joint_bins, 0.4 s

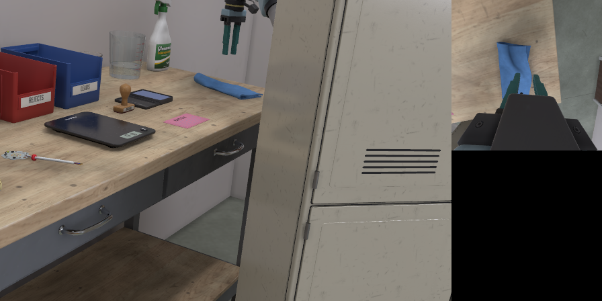R joints 78 43 -24 58 16 81 -34, 163 -785 122, -1 0 -100, -90 -43 0, 28. Torso joints 594. Camera 895 1232 475, -34 -89 -31, -94 31 12

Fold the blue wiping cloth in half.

125 154 125 117 138 115 131 89 128
